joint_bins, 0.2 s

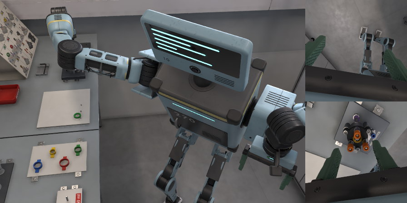R joints 140 55 70 77 78 96 145, 36 -776 135, 0 2 -100, -99 16 1, 60. L joints 31 128 30 129 -43 85 -133, 318 292 244, 0 0 -100, 0 -100 0, 110. Torso joints 368. Base. Camera 909 260 951, -65 -38 -66, -53 85 3

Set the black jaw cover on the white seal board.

127 127 128 135 131 127 149 139 128 128 128 128 128 128 128 255 128 128 128 128
